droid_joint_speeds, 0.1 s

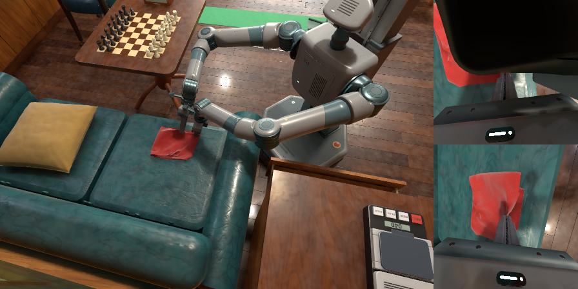R joints 72 51 -80 101 -116 62 101, 710 -273 488, 44 19 -88, -63 -63 -46, 2. L joints 87 -11 -104 64 85 -64 32, 651 -223 466, 18 -17 -97, -71 -71 0, 2. Torso joints 311. Camera 885 471 1604, -22 -44 -87, -85 52 -5

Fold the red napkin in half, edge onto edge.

[0.00, 0.00, 0.00, 0.00, 0.00, 0.00, 0.00, 1.00, 0.04, 0.01, 0.03, 0.04, 0.02, -0.04, 0.01, 1.00, 0.000]
